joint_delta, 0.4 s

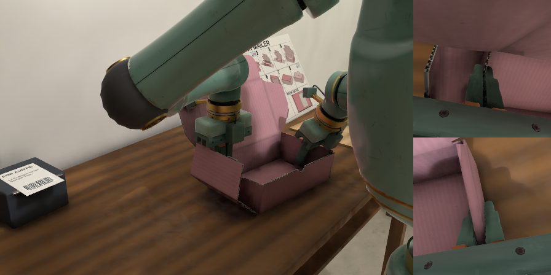R joints 26 16 -66 103 33 -97 87, 387 -24 27, 45 8 -89, 19 -98 0, 9. L joints 41 43 -66 109 84 -106 101, 371 204 57, -1 0 -100, 15 -99 0, 2. Torso joints 390. Base. Camera -317 619 463, 81 -44 -38, -48 -88 0

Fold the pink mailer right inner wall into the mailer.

R490510478508419539518498 L498498500494500505493498 B500500500
